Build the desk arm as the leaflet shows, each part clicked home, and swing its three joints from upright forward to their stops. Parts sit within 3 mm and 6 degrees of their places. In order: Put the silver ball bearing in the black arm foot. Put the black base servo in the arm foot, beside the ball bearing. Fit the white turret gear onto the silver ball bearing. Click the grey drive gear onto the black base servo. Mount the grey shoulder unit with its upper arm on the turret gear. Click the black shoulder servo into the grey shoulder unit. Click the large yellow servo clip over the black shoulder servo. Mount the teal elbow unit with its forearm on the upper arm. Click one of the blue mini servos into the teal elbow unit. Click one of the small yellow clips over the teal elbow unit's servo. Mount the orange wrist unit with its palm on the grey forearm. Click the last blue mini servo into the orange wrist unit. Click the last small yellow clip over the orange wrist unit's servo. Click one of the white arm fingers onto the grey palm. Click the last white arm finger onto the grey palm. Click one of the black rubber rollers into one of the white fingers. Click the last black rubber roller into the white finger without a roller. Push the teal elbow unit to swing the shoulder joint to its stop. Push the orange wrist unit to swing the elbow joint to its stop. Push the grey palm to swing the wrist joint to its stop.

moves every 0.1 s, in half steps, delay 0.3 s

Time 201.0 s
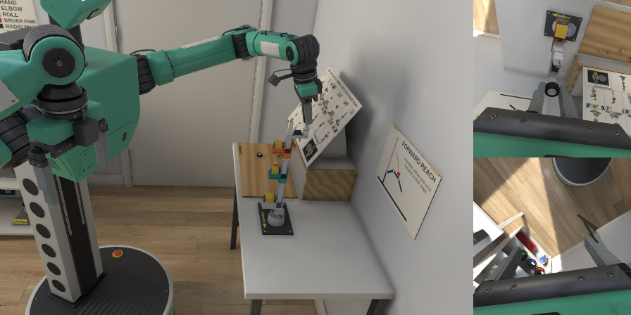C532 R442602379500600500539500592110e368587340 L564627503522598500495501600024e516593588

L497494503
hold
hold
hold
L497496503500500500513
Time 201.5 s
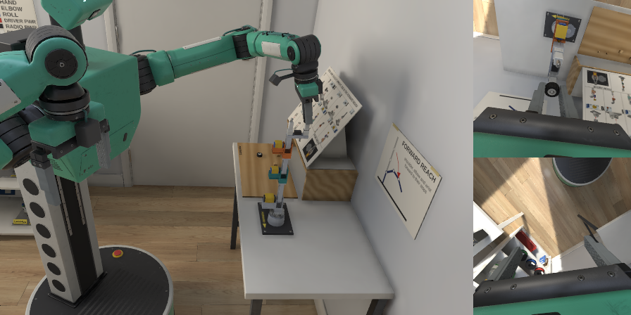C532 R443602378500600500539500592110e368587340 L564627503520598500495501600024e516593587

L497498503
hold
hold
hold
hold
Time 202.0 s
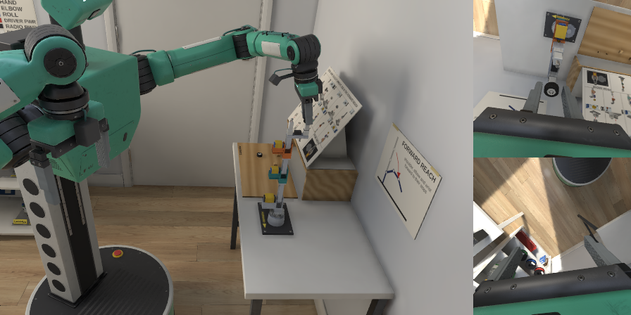C532 R443602379500600500539500592110e368587340 L564626504520598500494501600037e516593587

hold
hold
L499478501e499486493
L499458501e497476491
L496446504
L494450514
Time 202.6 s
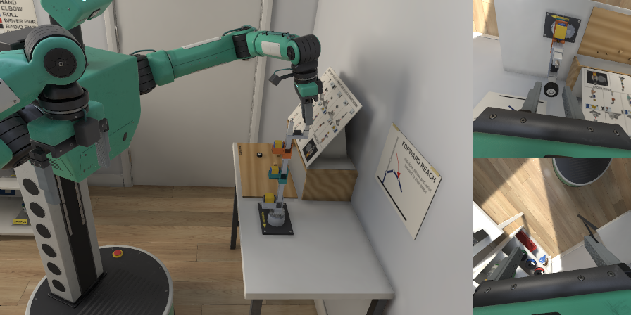C532 R443602379500600500539500592110e368587340 L564626504520598500495501600037e516593587

L491478537499500501500
L487512561500500503500
L481542586500500506500
L480558602500500506500
L478568606500500506500e454544590
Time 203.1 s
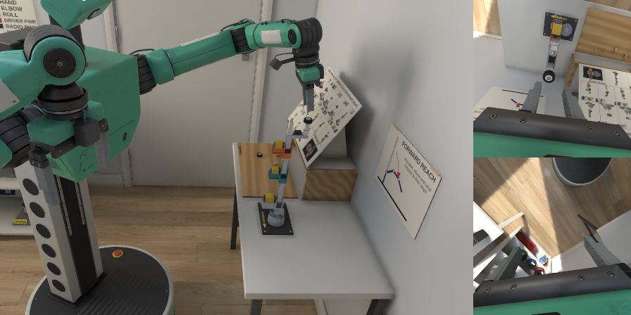C532 R442602378500600500539500592110e368587340 L563616507520598500495501600037e514588589

L477574605500500506500e451542582
L477578602500500506500e447542577
L478580597500500506500
L480582596500500506500
L478584595501500504500
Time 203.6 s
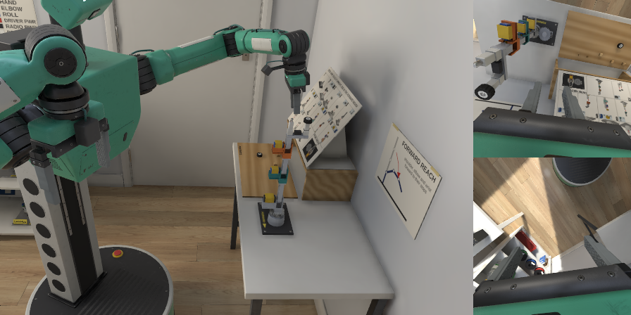C532 R443602379500600500539500592110e368587340 L558632532516599500495501600037e504599611

L478586595501500504500
L477586593500500506500
L480586593500500506500
L480588590501500504500
L480588590501500504500
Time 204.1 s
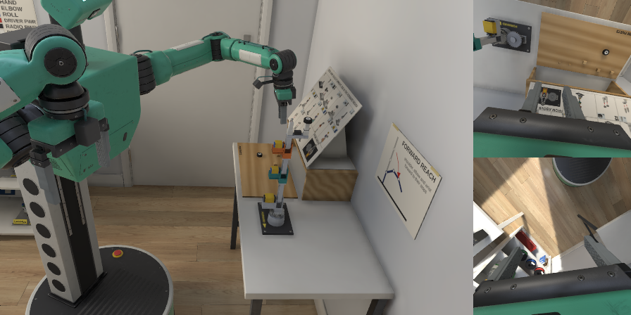C532 R443602379500600500539500592110e368587340 L553655558511599500495501600037e487610629

L480588590501500504500
L481588589500500503500
L480590588500500503500
L480590588501500504500
L480588585500500506500
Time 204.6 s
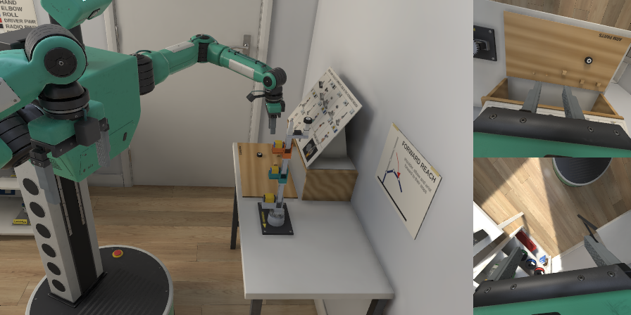C532 R443602379500600500539500592110e368587340 L548679583506600500495500600037e472616640

L480584579
L483578571500500503500
L487562547
L493544521
L497522506
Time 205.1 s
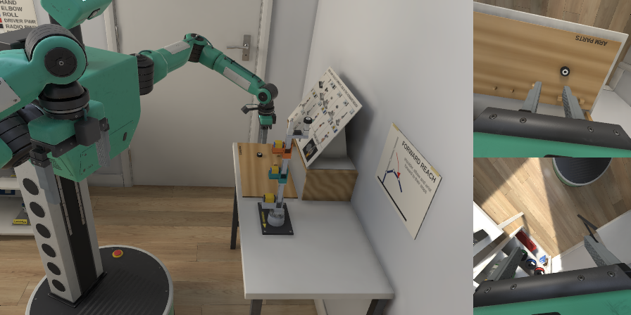C532 R443602379500600500539500592110e368587340 L544704606502600500495500600037e464616643

L499506501
hold
hold
hold
hold
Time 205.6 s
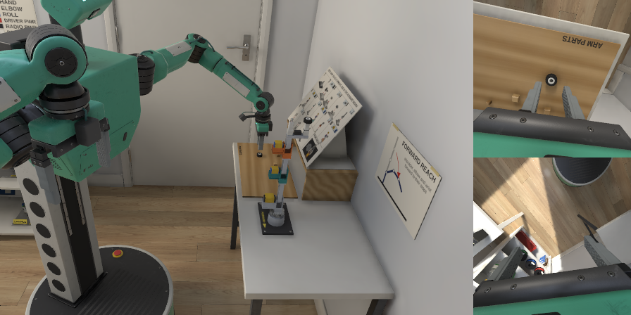C532 R443602379500600500539500592110e368587340 L542715612501600500495500600037e465617643

L499496499
L499496496
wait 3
L500512500
L501526501501500501500
L501542501500500503500
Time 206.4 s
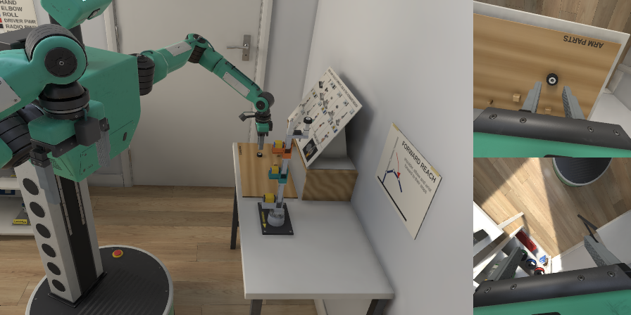C532 R443602379500600500539500592110e368587340 L543714612501600500495500600037e465617643

L501548501
L500538500
L497522500
L497508500
hold
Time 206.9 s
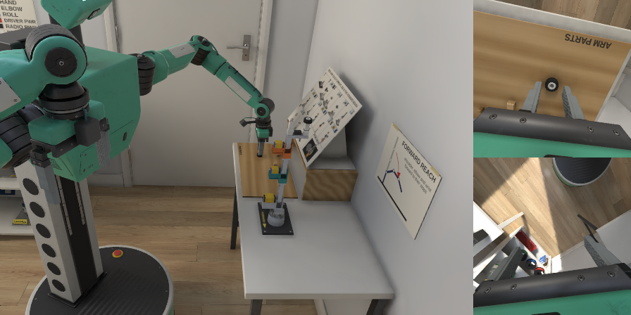C532 R443602379500600500539500592110e368587340 L543723612500600500495500600037e470618641

L499498499
hold
L499498499500500500463
hold
hold
hold
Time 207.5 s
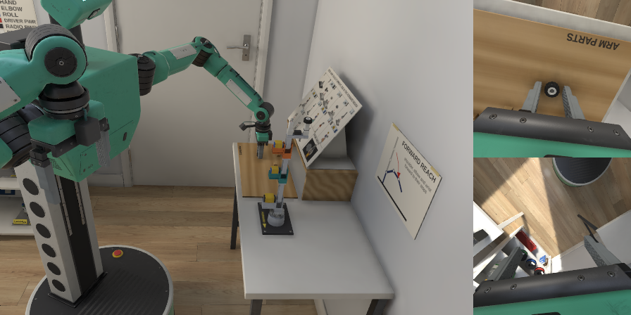C532 R443602379500600500539500592110e368587340 L543726612500600500495500600037e471619640

hold
hold
L499478501
L499452499
L499424487
L500404475
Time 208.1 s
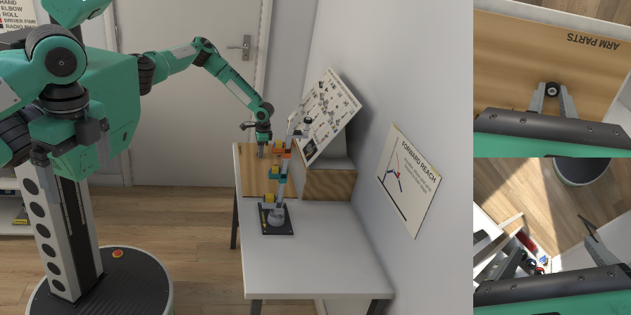C532 R443602379500600500539500592110e368587340 L543726612500600500495500600024e471619640

L502404453
L505414436
L506416421
L506410412
L506406410
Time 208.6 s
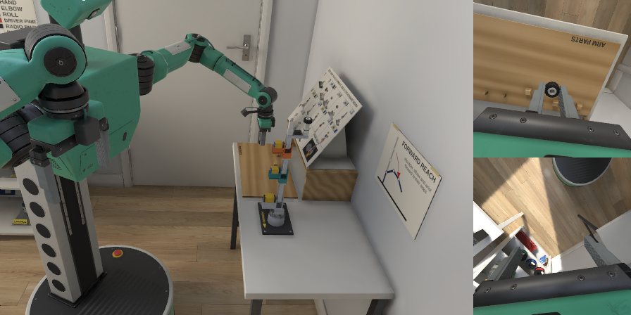C532 R442602379500600500539500592110e368587340 L544705605500600500495500600024e465616643

L506408410
L506410410
L506410410
Re503500500 L506410410e560486464
L508410408e565482458
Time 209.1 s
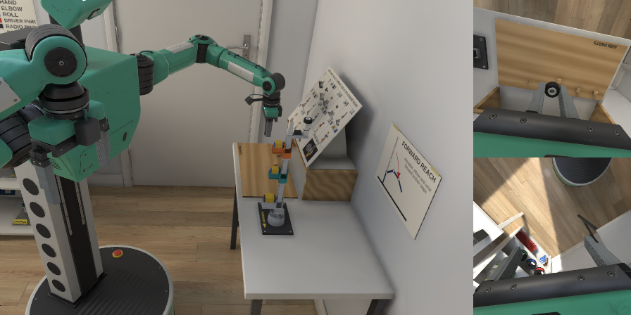C532 R443602379500600500539500592110e368587340 L545681582500600500495500600024e471616640

L508410408e567478451
L505414405e567478448
L505414405499498501500e567474442
L506414404e568466433
L506416404
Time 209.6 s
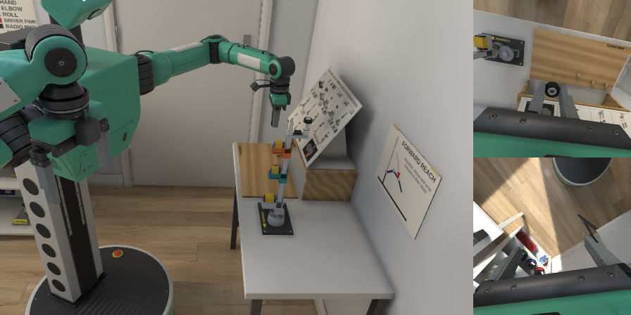C532 R443602379500600500539500592110e368587340 L548657557500600500495499600024e487613630

L506418401
L506420401
L506424398
L506432395e549456407
L506442398e536440408
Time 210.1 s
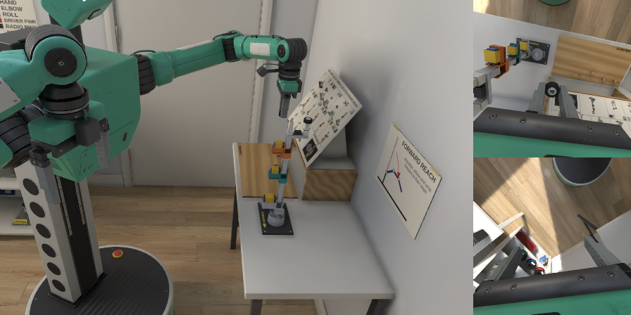C532 R443602379500600500539500592110e368587340 L550635531499600500494500600024e504604612

L505458417e523446424
L503474438
L502500467
L500520489
L500518500
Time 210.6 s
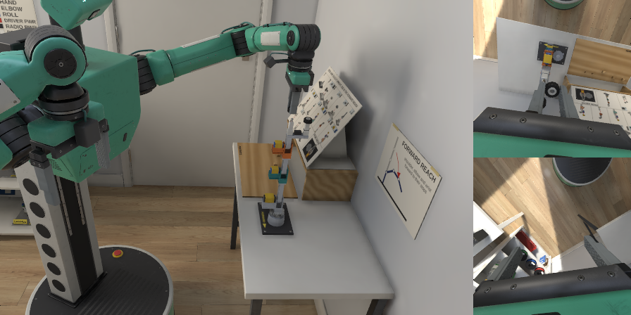C532 R443602378500600500539500592110e368587340 L551620505499600501494499600024e515591589

L499506501
hold
hold
hold
hold
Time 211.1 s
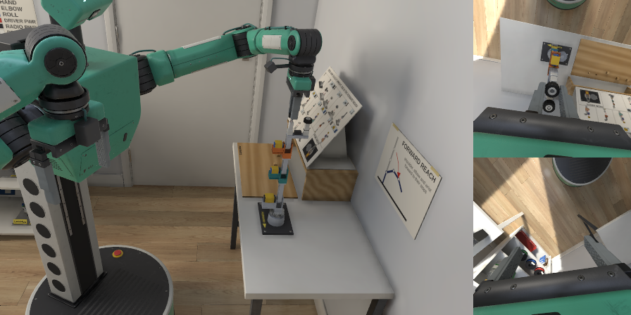C532 R443602379500600500539500592110e368587340 L552623502499600500494500600024e517591585

L499500504
L497500506
hold
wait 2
L497500503
L499502504
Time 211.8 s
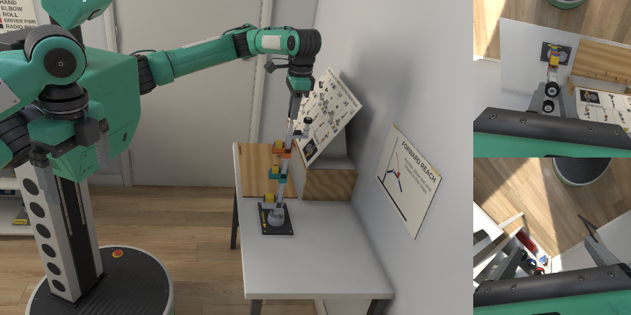C532 R443602379500600500539500592110e368587340 L552623503499600500494500600024e516591586

L499504504
L499508501
L499510501
L499510501
L497506503
hold
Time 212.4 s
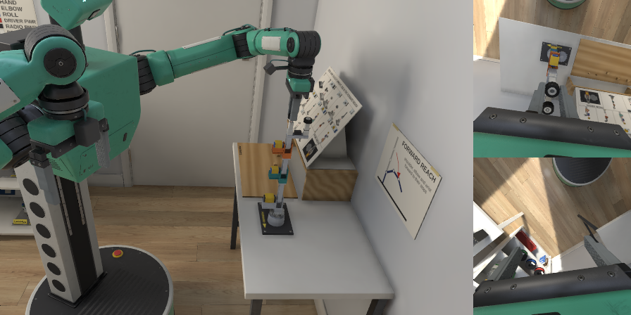C532 R443602379500600500539500592110e368587340 L552624503499600500494500600024e516592586

hold
hold
L499502501
L499508501
L499514501
L497516503
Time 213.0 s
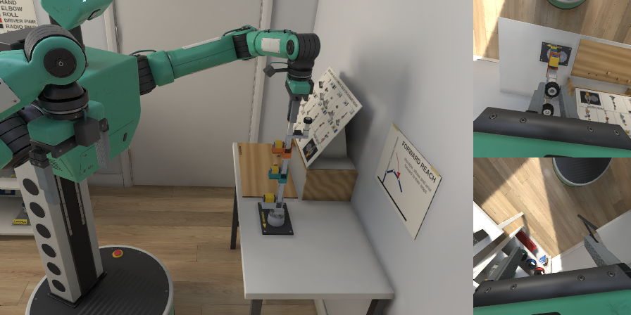C532 R443602379500600500539500592110e368587340 L551626503499600500494500600024e517593586

L499520501
L500524503
L499524501
L499522501
L500510503
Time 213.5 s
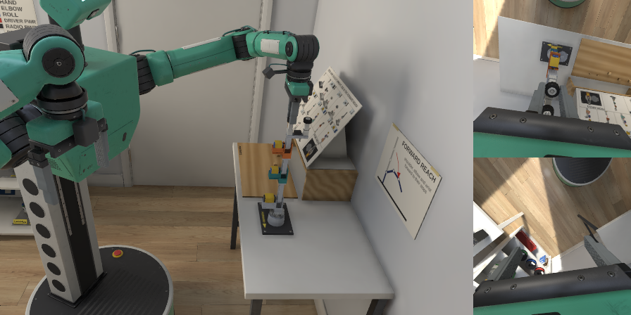C532 R442602379500600500539500592110e368587340 L551627503500600500494500600024e517593587

L500496503
L499494501
hold
hold
hold
L499496501500500500513
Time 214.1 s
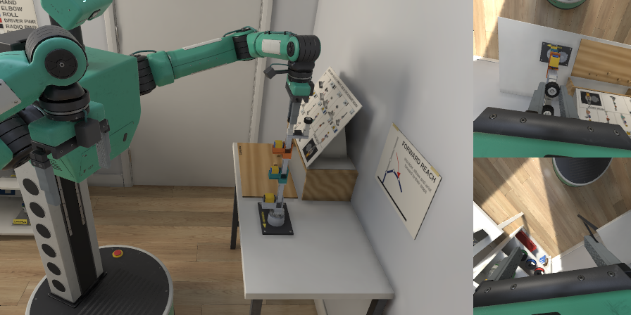C532 R443602378500600500539500592110e368587340 L552627503499600500494500600024e517594586

L499500501
hold
hold
hold
hold
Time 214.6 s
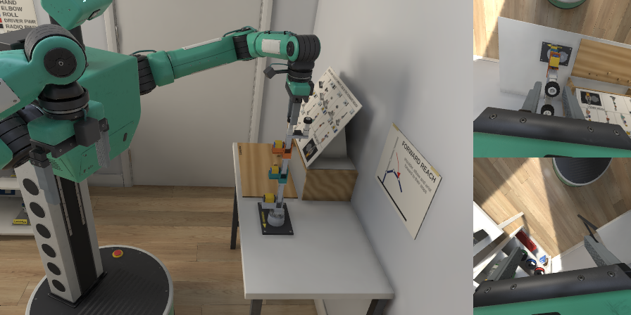C532 R443602379500600500539500592110e368587340 L552627503499600500494500600037e517594586

hold
L499478501e500484492
L499458501
L497446503497500500500
L496450507493500499500
L497474517482500498500
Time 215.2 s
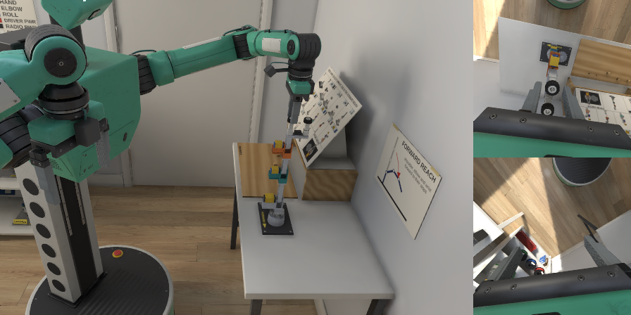C532 R443602379500600500539500592110e368587340 L552624503499600500494500600037e517592586

L497502531467500498500
L497524548449500497500
L494534559436500495500
L493546564434500495500
L493552555438502497500
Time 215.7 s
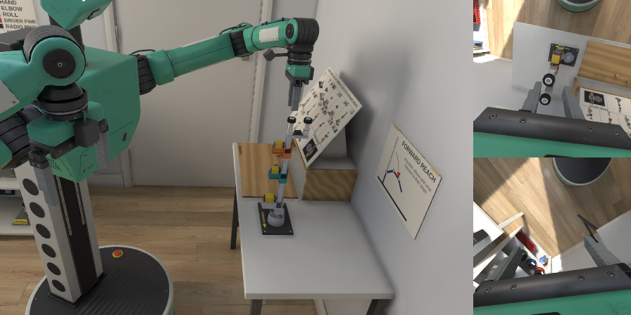C532 R443602378500600500539500592110e368587340 L551618507500598482494518598037e514593593

L494556537456500498500
L498562518476500498500e453528546
L499580501487500499500e476518521
L497596494e489518511
L497602494
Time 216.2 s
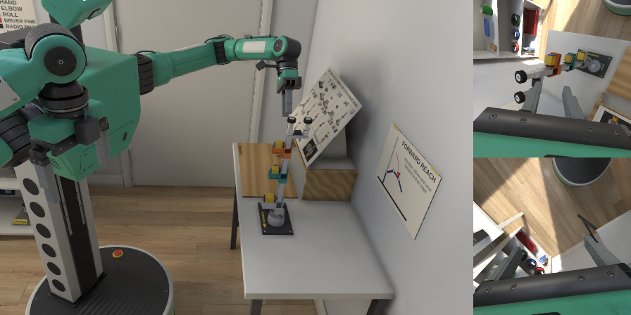C532 R442602379500600500539500592110e368587340 L550631520503578437495563577037e494612624

L497600494
L499598493
L497596491
L497592491499500499500
L499588493
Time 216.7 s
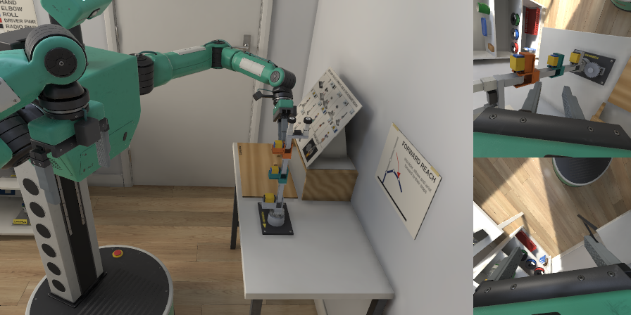C532 R443602379500600500539500592110e368587340 L550657518503575434495566575037e490617627

L499570496
L497548497e510510490
L497524497e507502493
Le507500493
hold
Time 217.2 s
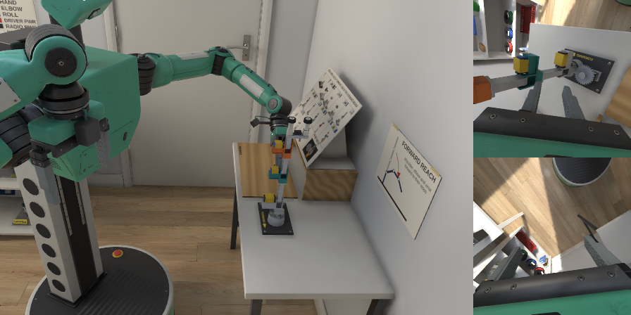C532 R443602379500600500539500592110e368587340 L551680516503574433496567574037e492623625

L499498501
L499498499500500500463
L502498482
L503496463501500501500
L503496452507500501500
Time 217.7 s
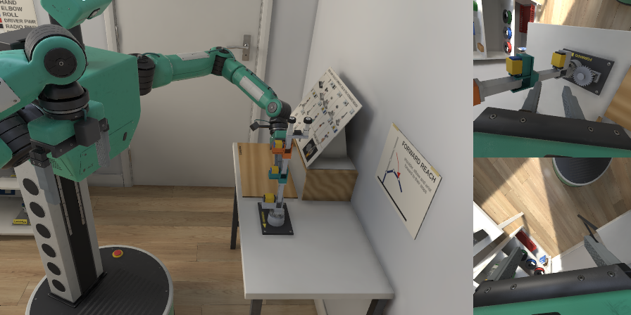C532 R443602379500600500539500592110e368587340 L551682516503575433496567574037e492623625

L502496451518502502500
L502496451533502502500
L502496451545500503500e570474417
L502500448551500503500e576464397
L500504449552500502500e570468389
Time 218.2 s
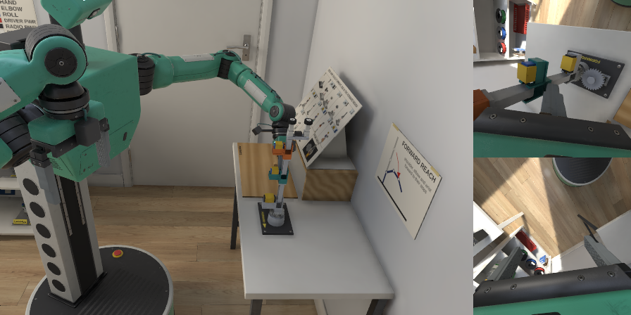C532 R443602379500600500539500592110e368587340 L551682506501581441495559581000e500624618

L500508452551500500500
L499512459547502502500
L499512467535502502500
L499514476524500502500
L499508487511500500500
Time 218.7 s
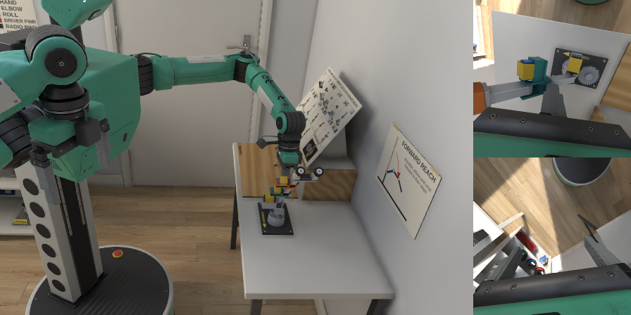C532 R443602379500600500539500592110e368587340 L552684494500599485495515599000e517616591

hold
hold
hold
L497492500
L499478501
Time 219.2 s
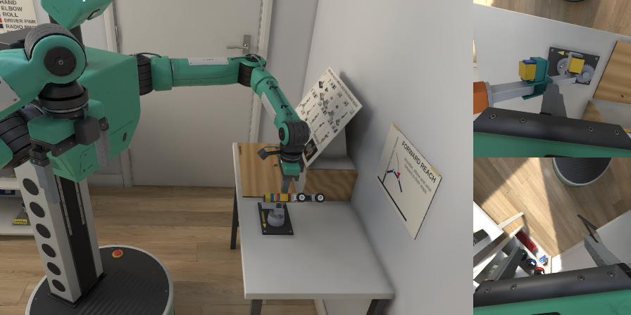C532 R442602379500600500539500592110e368587340 L552685491499600501495499600000e522614576

L500462486
L499452465
L500442443e512472446
L503442432
L502456436
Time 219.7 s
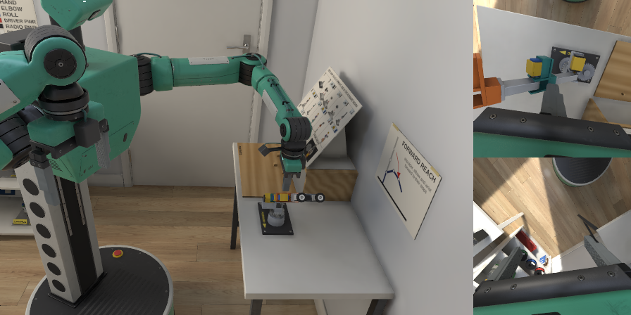C532 R443602378500600500539500592110e368587340 L552680488499600500495500600000e523613576

L500476446
L502502456
L502526462
L500542469
L500548475
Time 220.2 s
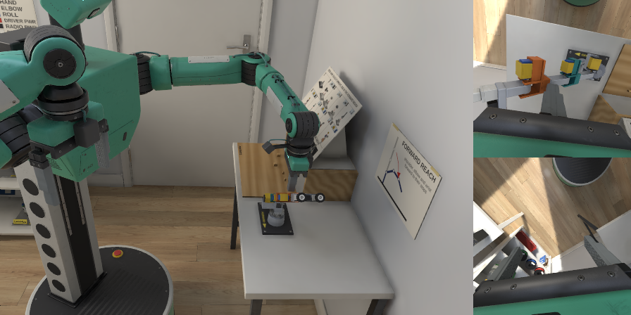C532 R443602378500600500539500592110e368587340 L553669472499600500495500600000e525607562

L499544484e502516476
L499534493e502512482
L499516499
hold
hold
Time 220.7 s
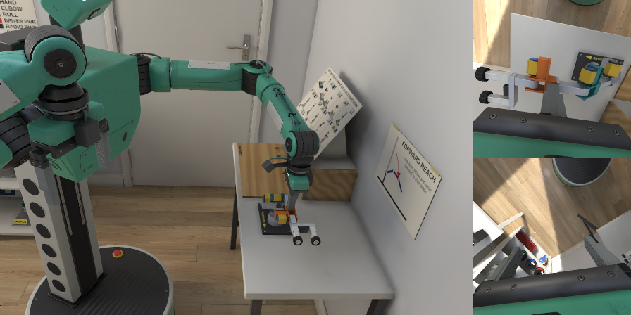C532 R443602378500600500539500592110e368587340 L554680465499600500495500600000e526612553

hold
L499494496
L499482487
L500482463
L502492442
L500506429
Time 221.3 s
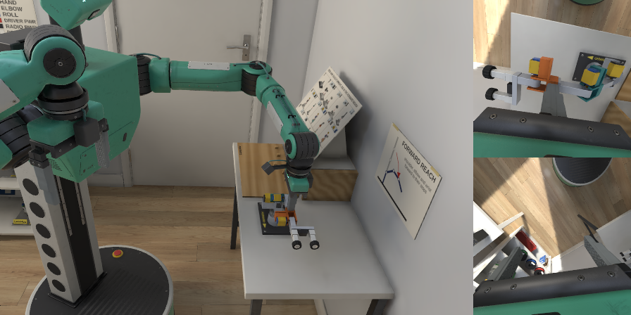C532 R443602379500600500539500592110e368587340 L554680464499600500495500600000e526612552

L502514431
L502524453
L500528480e496512470
L500528500
L499524504
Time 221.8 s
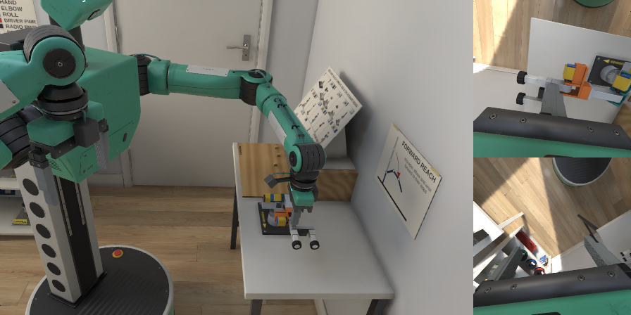C532 R442602378500600500539500592110e368587340 L554681447498600500495500600000e525614537

L499518507
hold
hold
hold
L499486499
